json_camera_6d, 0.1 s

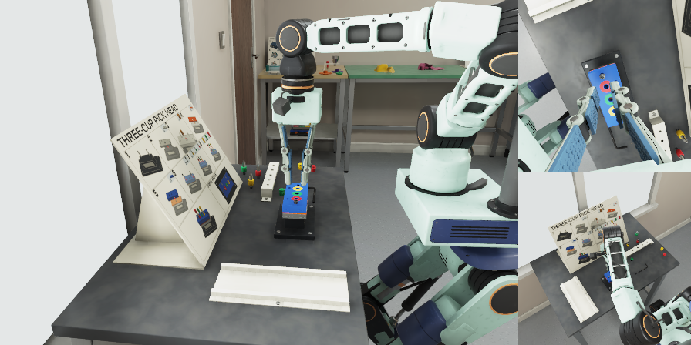R 81 4 839, 2 93 38, -98 -5 20, 20. Camera 1314, -2 -93 -38
{"arm": {"position": [0.081, 0.004, 0.839], "rotation": [-0.201, 0.374, -0.905, -0.979, -0.054, 0.195], "gripper": 0.020}}

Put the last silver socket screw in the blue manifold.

{"arm": {"position": [0.084, -0.002, 0.852], "rotation": [0.189, 0.366, -0.911, -0.982, 0.094, -0.166], "gripper": 0.020}}
